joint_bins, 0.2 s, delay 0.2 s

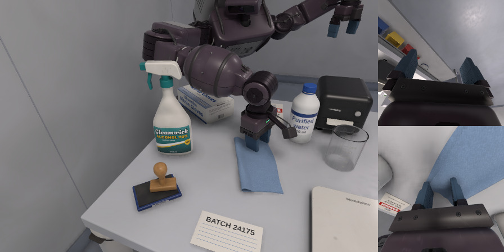R joints 136 76 -94 83 -75 77 16, 844 -286 16, -3 10 -99, 33 -94 -10, 40. L joints 82 119 -11 133 -58 92 -126, 552 316 194, 0 0 -100, 0 100 0, 94. Torso joints 21. Camera 1266 -631 422, -80 26 -55, 35 93 -7

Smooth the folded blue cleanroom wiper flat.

133 127 124 134 113 132 139 107 128 128 128 128 128 128 128 255 128
